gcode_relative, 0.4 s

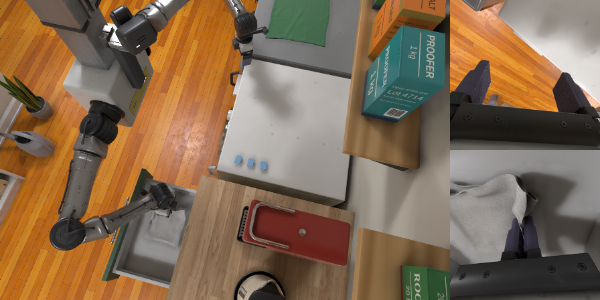R 313 -430 786, 0 -17 -98, -1 98 -17, 3. L 470 297 971, 0 0 -100, 50 -87 0, 94. Base. Camera 598 -535 2036, -8 32 -94, 97 24 0

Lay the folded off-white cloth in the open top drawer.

T1 G91 G1 X0.0 Y0.0 Z0.0 A0.0 B0.0 C0.0 S40.5
